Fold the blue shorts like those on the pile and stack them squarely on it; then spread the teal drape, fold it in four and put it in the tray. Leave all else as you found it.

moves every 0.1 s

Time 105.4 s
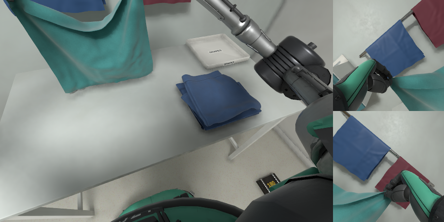C553 R473528387473576560470435569000t514542625i521552626m503551626r487547622l473549609e567546318 L400530358479580556528560425000t516454622i520442626m504449624r488452622l472450610e380525238 E480549

R491481495501503500500 L473479492503500501500
R490481495501503500500e486489506 L473479492503500501500
R490481495501503500500e487488505 L473479492503500501500
R490482495 L474479492504500501500
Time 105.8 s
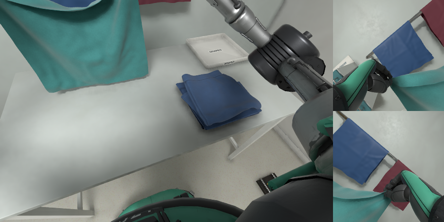C553 R469521386476575562472434570000t514542625i521552626m503551626r487547622l473549609e562542319 L389522355478577560527563427000t516454622i520442626m504449624r488452622l472450610e378524232 E480549

R491482495501502501500 L475478493504500501500
R493484496501502501500 L478483493503500501500
R494488497 L483486495
R496491498501501500500 L488490496502500501500
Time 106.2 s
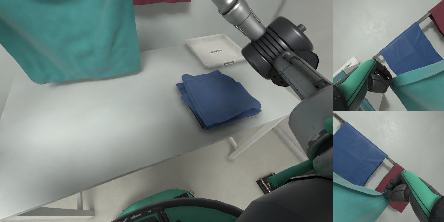C553 R466515384476574563474433569000t514542625i521552626m503551626r487547622l473549609e557539321 L381515353478575562526566430000t516454622i520442626m504449624r488452622l472450610e377523228 E480549

R498495499 L494494498
R500498499500501500500
R500499499
L500500500
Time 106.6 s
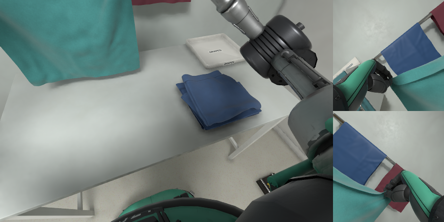C553 R466514384477574563475433570000t514542625i521552626m503551626r487547622l473549609e556539321 L380514352477574563525567431000t516454622i520442626m504449624r488452622l472450610e377523227 E480549

hold
E502498
E519487
E548468
